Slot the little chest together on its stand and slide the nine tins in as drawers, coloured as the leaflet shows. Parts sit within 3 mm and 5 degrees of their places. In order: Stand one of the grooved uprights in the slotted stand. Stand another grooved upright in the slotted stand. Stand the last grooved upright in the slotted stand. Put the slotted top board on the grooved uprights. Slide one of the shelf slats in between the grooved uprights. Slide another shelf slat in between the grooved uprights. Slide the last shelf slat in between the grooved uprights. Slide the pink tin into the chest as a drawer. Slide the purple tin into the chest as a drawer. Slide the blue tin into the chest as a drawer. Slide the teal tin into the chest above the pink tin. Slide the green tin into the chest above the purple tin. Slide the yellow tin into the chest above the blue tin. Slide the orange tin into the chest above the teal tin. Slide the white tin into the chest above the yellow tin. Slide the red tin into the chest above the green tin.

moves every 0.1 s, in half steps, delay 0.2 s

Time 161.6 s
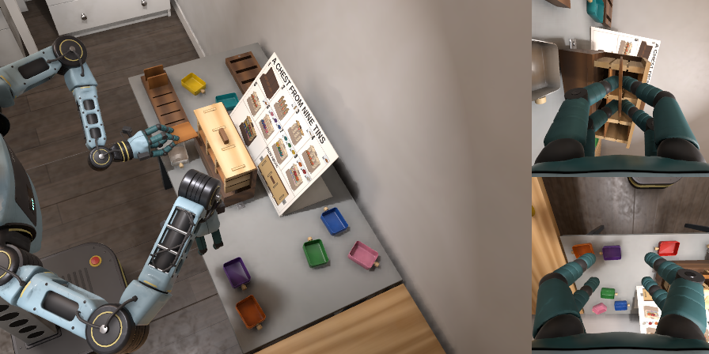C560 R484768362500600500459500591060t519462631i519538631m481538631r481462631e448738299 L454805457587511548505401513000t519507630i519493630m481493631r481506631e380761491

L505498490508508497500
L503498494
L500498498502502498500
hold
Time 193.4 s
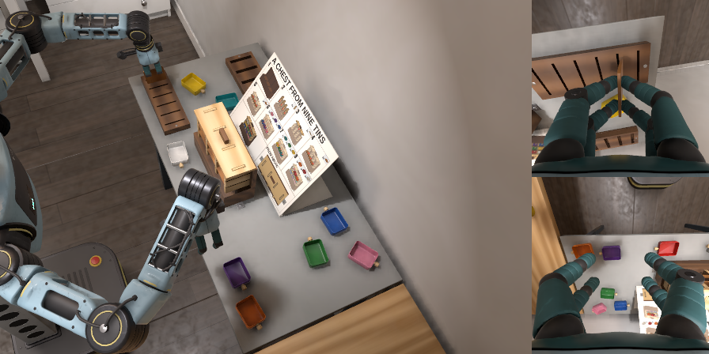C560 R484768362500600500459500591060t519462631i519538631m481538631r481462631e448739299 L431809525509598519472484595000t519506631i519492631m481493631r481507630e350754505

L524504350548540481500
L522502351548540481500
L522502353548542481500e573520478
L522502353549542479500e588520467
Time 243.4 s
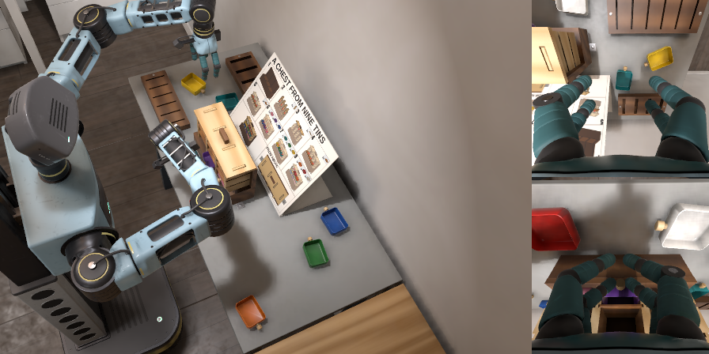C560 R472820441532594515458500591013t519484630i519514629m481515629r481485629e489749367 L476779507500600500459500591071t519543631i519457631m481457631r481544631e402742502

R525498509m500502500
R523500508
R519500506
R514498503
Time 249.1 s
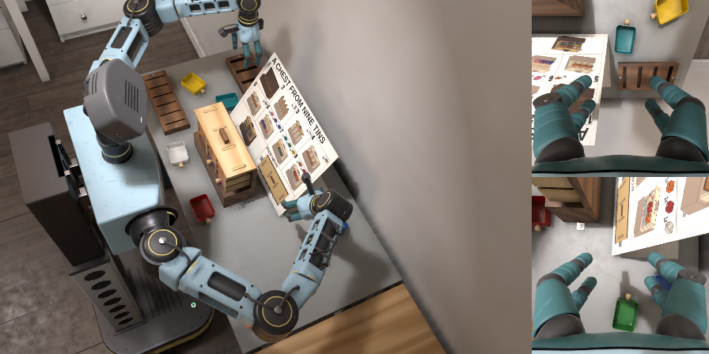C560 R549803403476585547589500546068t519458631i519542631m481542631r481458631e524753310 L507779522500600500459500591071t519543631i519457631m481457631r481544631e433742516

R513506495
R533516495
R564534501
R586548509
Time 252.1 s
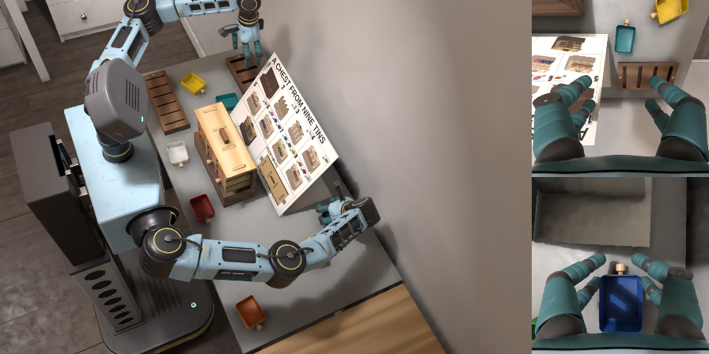C560 R576832415475585547589500546021t519479628i519516628m481534631r481466631e530767343 L507779522500600500459500591071t519543631i519457631m481457631r481544631e433742516

R498498498m500494500r500505500
R496494498m500492499r500507499
R496488498i500504500m500491499r500508499
R498480500m500490499r500509499
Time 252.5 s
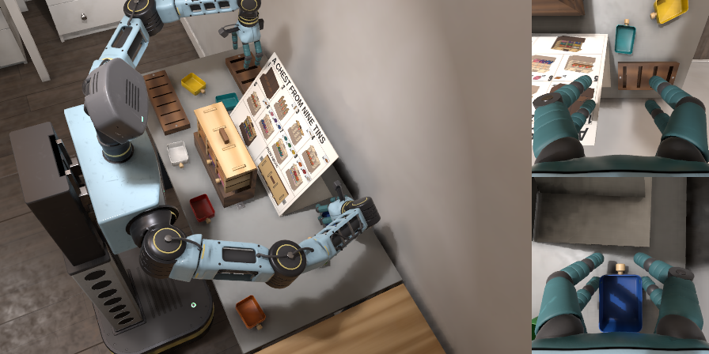C560 R576832415475585547589500546036t519472631i519524631m481535632r481465631e530767343 L507779522500600500459500591071t519543631i519457631m481457631r481544631e433742516

R498478498m500489499r500510499
R498480498
Rm500488499r500511499
Rm500487498r500512498
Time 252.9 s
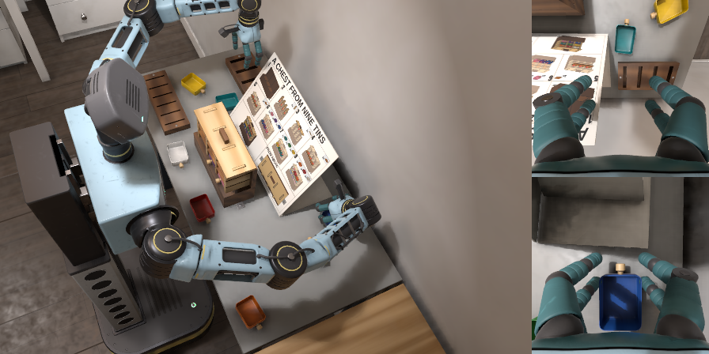C560 R576830415476585547589500546044t519470631i519530631m481535632r481465631e531766342 L507779522500600500459500591071t519543631i519457631m481457631r481544631e433742516

Rr500513498
Rm500486498r500514498
Rm500485497r500515498
hold
Rm500484497r500516497
Rm500484497r500517497
R496498500m500483497r500518497
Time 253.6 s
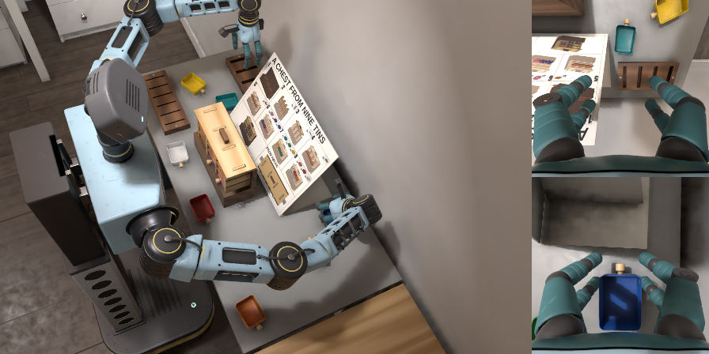C560 R576829415475585547589500546044t519470631i519531631m481534632r481465632e531765342 L507779522500600500459500591071t519543631i519457631m481457631r481544631e433742516

Rm500482496r500519496
Rr500520496
Rm500481496
Rr500521496
Rm500480496r500522496
R496498498m500479495r500522495
R489492493500498500500r500523495
R475484487500494500500m500478495r500524495
R452470475500486500500m500477494r500524494
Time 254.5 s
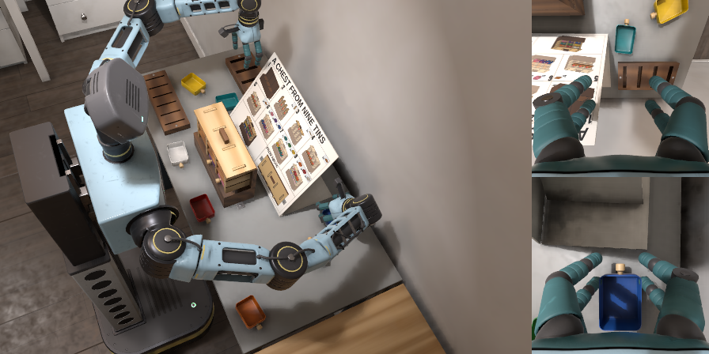C560 R576828415475585547589500546044t519470631i519531631m481534631r481465631e531765342 L507779522500600500459500591071t519543631i519457631m481457631r481544631e433742516

R426454460500478500500r500525494
R405444448500472500500m500476494r500526494e488470406
R389442442500468500500r500526493
R381462443500466502500m500475494r500527493
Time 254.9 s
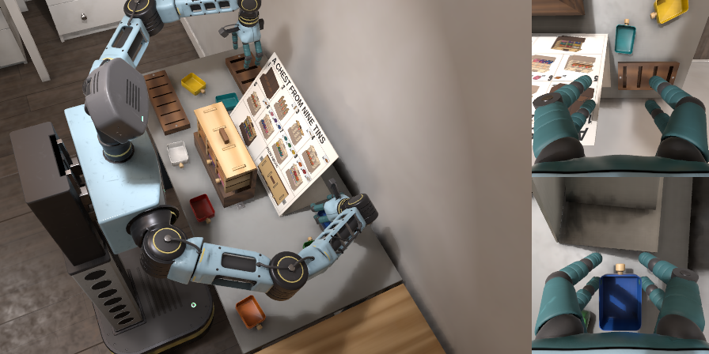C560 R571825412474585546586500550045t519470631i519531631m481534631r481466631e531763333 L507779522500600500459500591071t519543631i519457631m481457631r481544631e433742516

R376492451500466502500m500475493r500528493
R379528463500466504500m500474493
R386554472500468504500m500473493r500529492
R404564480500472504500e488518483
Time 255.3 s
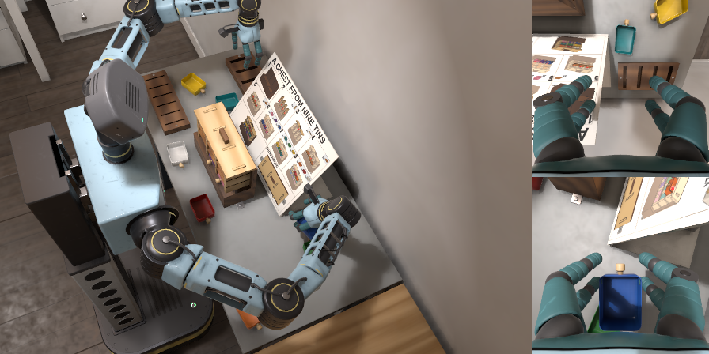C560 R551818402466585540575499567045t519470631i519531631m481534631r481466631e527760317 L507778522500600500459500591071t519543631i519457631m481457631r481544631e433742516

R427560486500478502500m500472492r500530492
R455546491r500531491
R476530496m500471492
R492516497m500470491r500532491
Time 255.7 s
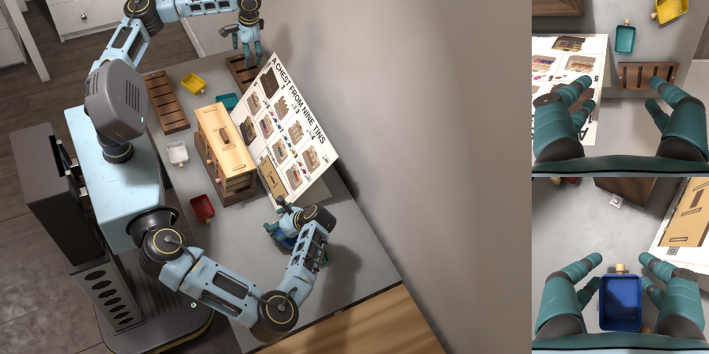C560 R535826398460585534564500577045t519470631i519531631m481534631r481466631e524762312 L507779522500600500459500591071t519543631i519457631m481457631r481544631e433742516

Rr500532490
Rm500469491r500533490
hold
Rm500468490r500534489
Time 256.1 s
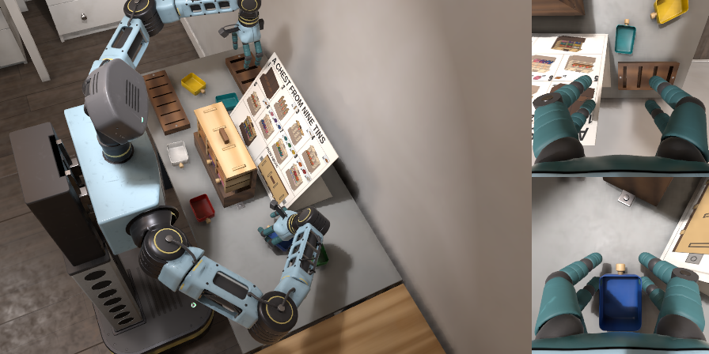C560 R531831397458585532561500579045t519470631i519531631m481534631r481466631e524764312 L507779522500600500459500591071t519543631i519457631m481457631r481544631e433742516

hold
Rt500493500i500506500m500473492r500529491
Rt500481500i500518500m500485497r500517497
Rt500482500i500518500m500489498r500514498
Rm500491499r500511499
Rm500493500r500508500
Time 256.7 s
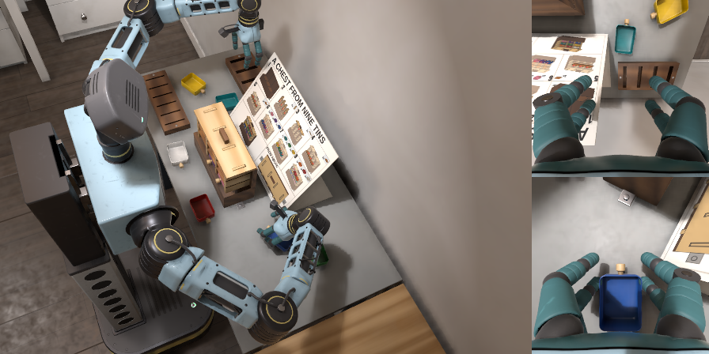C560 R531831397458585532561500579058t519462632i519536631m481535631r481466631e524764312 L507779522500600500459500591071t519543631i519457631m481457631r481544631e433742516

Rm500496500r500505500
Rm500498500r500502500
Rm500501500r500499500
Rm500503500r500496500
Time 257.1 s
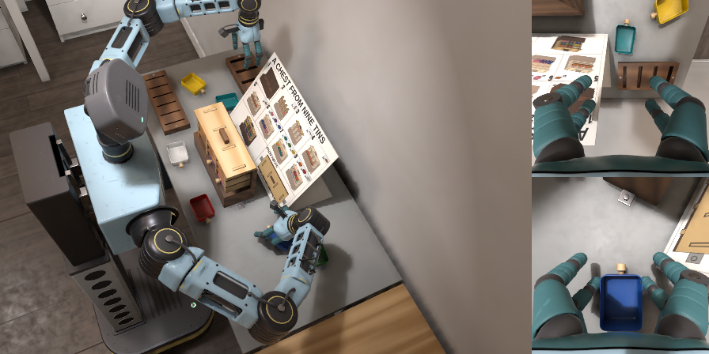C560 R531831397458585532561500579082t519451631i519549631m481536632r481466632e524764312 L507779522500600500459500591071t519543631i519457631m481457631r481544631e433742516

Rm500505500r500493500
Rm500508500r500490500
Rm500510500r500489500
Rr500491499
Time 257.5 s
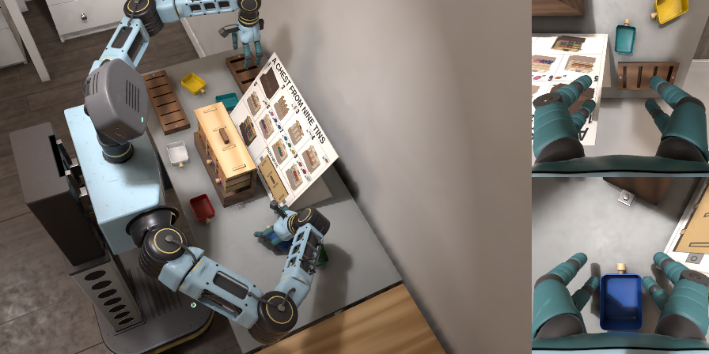C560 R531831397458585532561500579082t519451631i519549631m481539632r481462632e524764312 L507779522500600500459500591071t519543631i519457631m481457631r481544631e433742516

Rm500505499
hold
R498490500
R498480500m500501500
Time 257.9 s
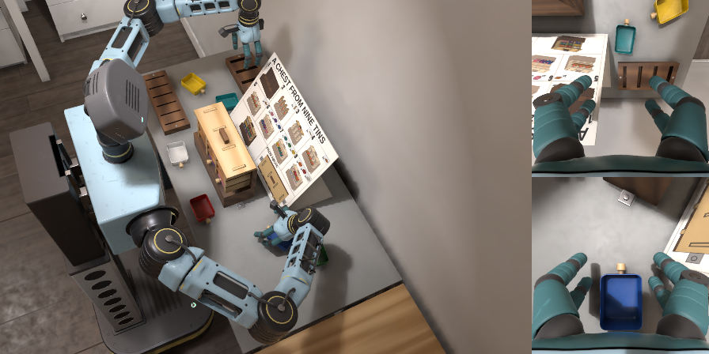C560 R531831397458585532561500579082t519451631i519549631m481548631r481451631e524764312 L507779522500600500459500591071t519543631i519457631m481457631r481544631e433742516

R496468500496500496500
R496460500491500487500t500504500i500495500m500495500r500505500
R494464501481498474500
R492472503470500463500t500504500i500495500m500495500r500505500
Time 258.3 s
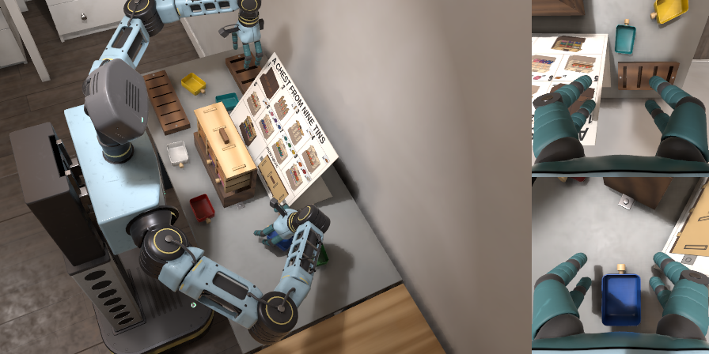C560 R531829397459585532561500579082t519451631i519549631m481549631r481450631e524763311 L507779522500600500459500591071t519543631i519457631m481457631r481544631e433742516

R491482505463500454500i500496500m500496500r500504500
R491488507459500447500t500508500i500487500m500487500r500514500e528468555
R491492505461500450500t500502500i500496500m500495500r500505500
R491494505466500456500i500502500m500502500r500498500
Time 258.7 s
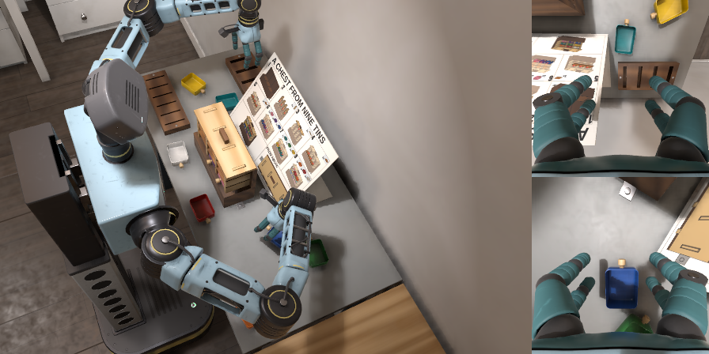C560 R530824397480597516560500580072t519455631i519543631m481543631r481456631e526758314 L507779522500600500459500591071t519543631i519457631m481457631r481544631e433742516

R494496503473500465500
R496498502481500474500
R496498500486500482500
R496498500491500489500
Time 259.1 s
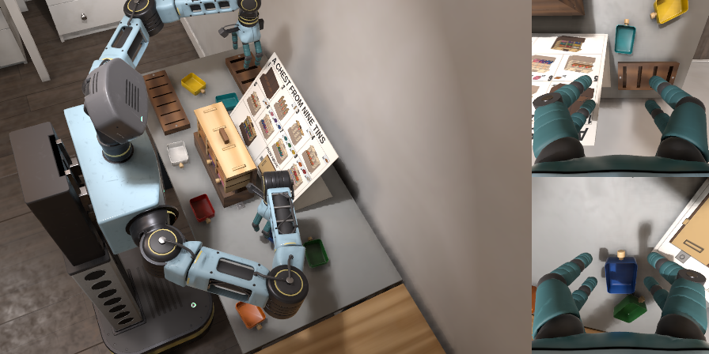C560 R530823398505600497560500580069t519457631i519542631m481542631r481458631e530754323 L507779522500600500459500591071t519543631i519457631m481457631r481544631e433742516

hold
hold
hold
R500510498
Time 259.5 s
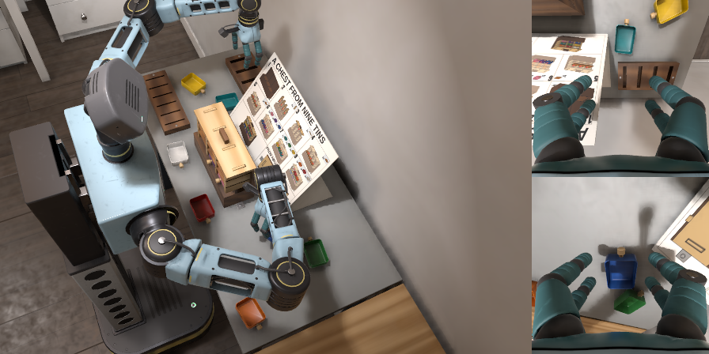C560 R530823398511599492560500580070t519457631i519543631m481543631r481457631e531754327 L507779522500600500459500591071t519543631i519457631m481457631r481544631e433742516

R500522500
R500538500498502500500
R498548500
R500550500
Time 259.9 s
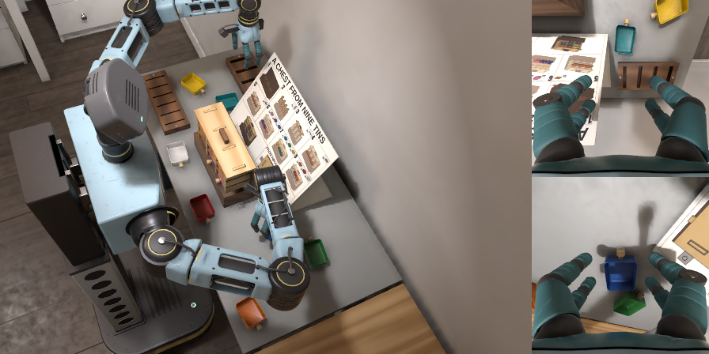C560 R530825398511599492560500580070t519457631i519543631m481543631r481457631e531754328 L507779522500600500459500591071t519543631i519457631m481457631r481544631e433742516

R498544500t500505500i500494500m500494500r500506500
R498532498t500511500i500488500m500488500r500512500
R498522498t500511500r500512500
Rt500506499i500490499m500490499r500510499
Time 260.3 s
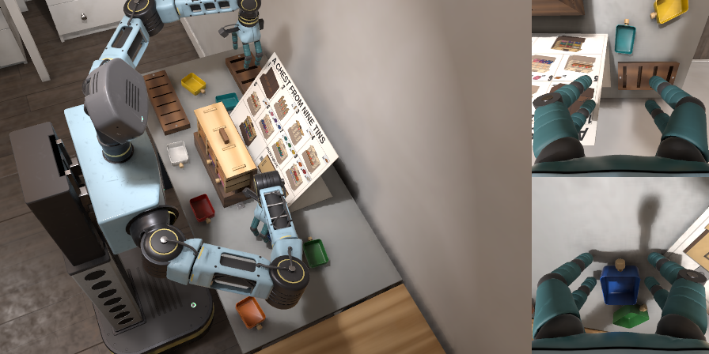C560 R530833398511599490561501579065t519460631i519541631m481540631r481459631e531758330 L507779522500600500459500591071t519543631i519457631m481457631r481544631e433742516

Rt500513497i500479495m500477495r500523495
Rt500520494i500469489m500465489r500535489
Rt500514496i500478493m500470491r500530491
Rt500491502i500514503m500496500r500504500
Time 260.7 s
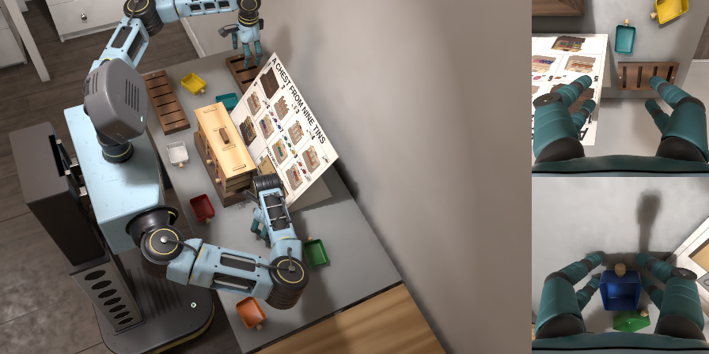C560 R530835398511599491561501579032t519474630i519522629m481534631r481466631e531759330 L507779522500600500459500591071t519543631i519457631m481457631r481544631e433742516

Ri500523507m500496500r500505500
R498496498m500494500r500506500
R498492498t500496501i500509502m500493500r500508500
R498484498m500492500r500509500
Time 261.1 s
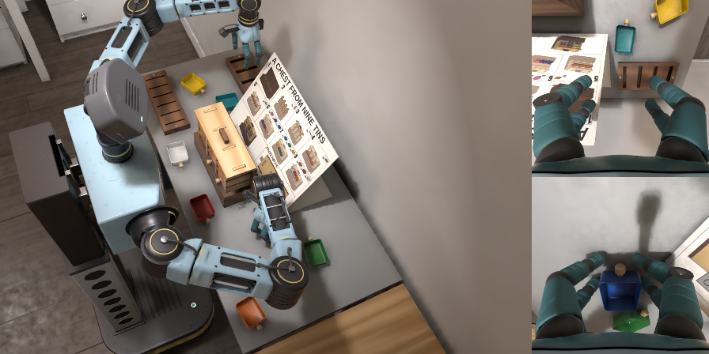C560 R530835398511599491561500579037t519472630i519525630m481535631r481465631e531760330 L507779522500600500459500591071t519543631i519457631m481457631r481544631e433742516

R498474498m500491499r500510499e502482498
R498462498m500490499r500510499
R498454498m500489499r500511499
R500456500m500488499
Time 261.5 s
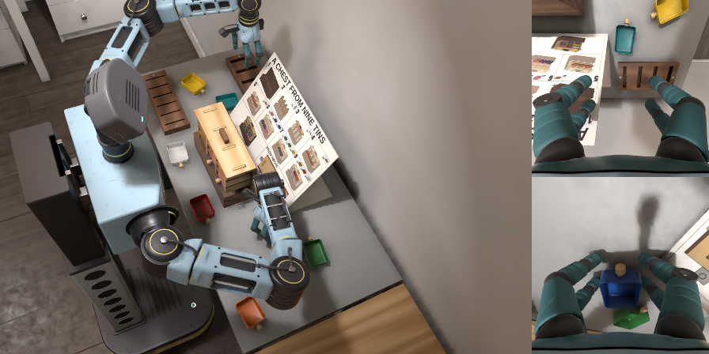C560 R530832398511599491561500579044t519470631i519530631m481535632r481465632e531758330 L507779522500600500459500591071t519543631i519457631m481457631r481544631e433742516

R500466500m500487498r500512498
R500480498m500487498r500513498
R498490498m500486498r500514498
Rm500485498r500515497
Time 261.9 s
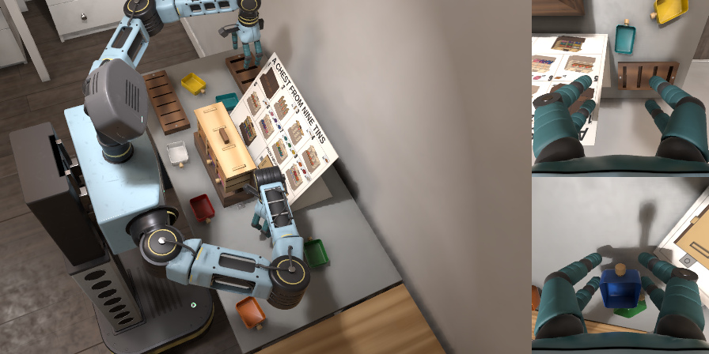C560 R530826398511599491561500579044t519470631i519530631m481535632r481465632e531755329 L507779522500600500459500591071t519543631i519457631m481457631r481544631e433742516

Rm500484497
Rr500516497
Rm500483497r500517497
Rm500482496r500517496
Rr500518496
R500500500m500481496
Rm500480496r500519496
Rr500520496
Rm500479495r500521495
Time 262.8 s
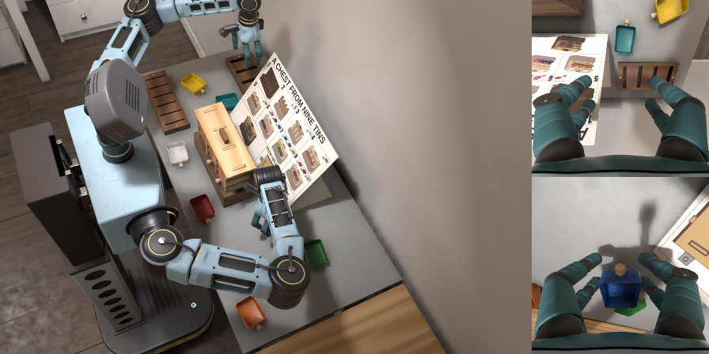C560 R530825398511599491561500579044t519470631i519530631m481534631r481466631e531754329 L507779522500600500459500591071t519543631i519457631m481457631r481544631e433742516

Rm500478495
Rr500522495
Rm500477495r500523495
R490496497502498502500m500476494
R476490498502492504500r500524494
R448480497503484510500m500475494r500525494
R418468497502472518500
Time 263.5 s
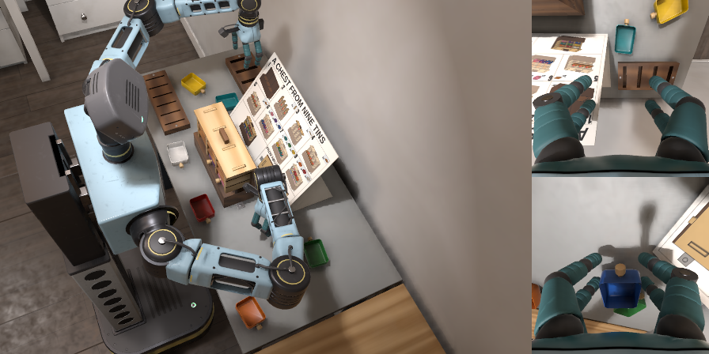C560 R530825398511599491561501579044t519470631i519530631m481534631r481466631e531754329 L507779522500600500459500591071t519543631i519457631m481457631r481544631e433742516

R392458497503462524500m500474493r500526493
R378452497503456528500m500473493e502490502
R368450496503454530500r500527493e503490514
R365450498503452532500m500472492e505492525
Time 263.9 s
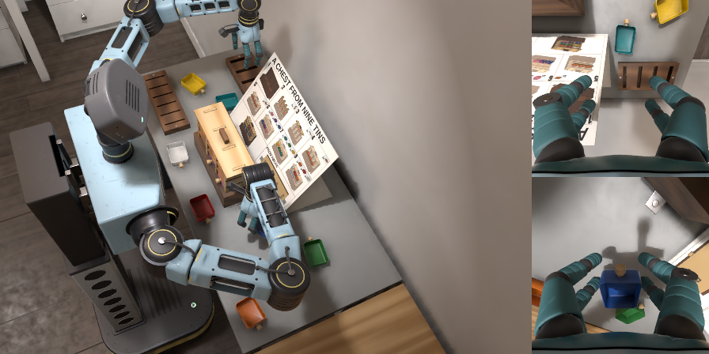C560 R518821398503600494549504587044t519470631i519530631m481534631r481466631e531754327 L507779522500600500459500591071t519543631i519457631m481457631r481544631e433742516

R363450498503452532500r500528492e506496535
R365450498503452532500m500471492r500529492e507502545
R374452511503452532500e510504559
R390458531504452535500m500470491r500530491e506508581
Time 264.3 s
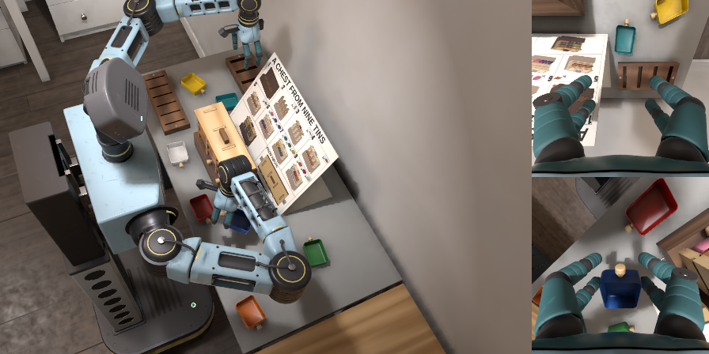C560 R492811398486599494519509598044t519470631i519530631m481534631r481466631e531752331 L507779522500600500459500591071t519543631i519457631m481457631r481544631e433742516

R413464563504452535500m500469491r500531491
R440470596504452535500
R457476620505454533500m500468490r500532490
R468482629505456531500
